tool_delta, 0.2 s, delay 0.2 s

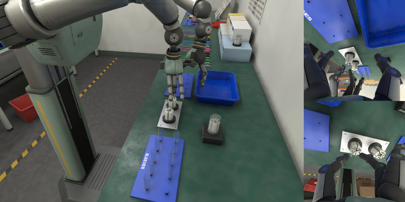R 80 465 738, 0 100 -9, 7 -9 -99, 24, tips 0 -22 145, 23 98 133, 0 20 147, -23 98 133. L 171 463 819, -22 93 -30, 80 0 -60, 105, tips 0 62 145, 23 -102 129, 0 -61 147, -23 -102 129. Base. Camera 568, -2 58 81, 100 3 0

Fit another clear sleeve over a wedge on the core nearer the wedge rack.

R500501493500500500501t500501500i500504496m500500500r500504496 L500500500500500500501t500500500i500500500m500499500r500500500 B500500500
